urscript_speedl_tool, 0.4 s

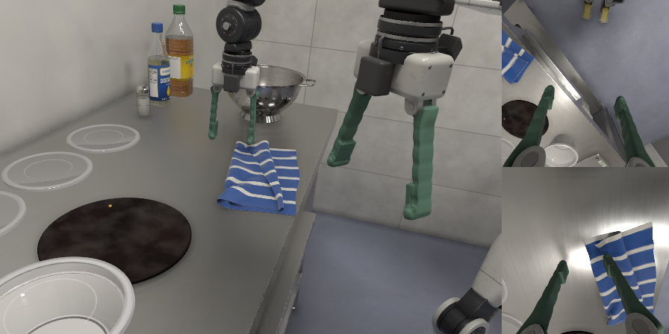R -20 377 924, -1 100 0, 98 1 -20, 74. L 169 237 459, 0 100 0, 47 0 -88, 124. Camera 421, 3 45 89, 100 -7 0

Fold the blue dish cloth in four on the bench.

speedl(in_tool([-0.015, 0.046, -0.013, -0.10, 0.00, -0.22]), a=5) # right
rq_move(230) # right
speedl(in_tool([0.000, 0.000, 0.000, 0.00, 0.00, 0.00]), a=5) # left
rq_move(0) # left
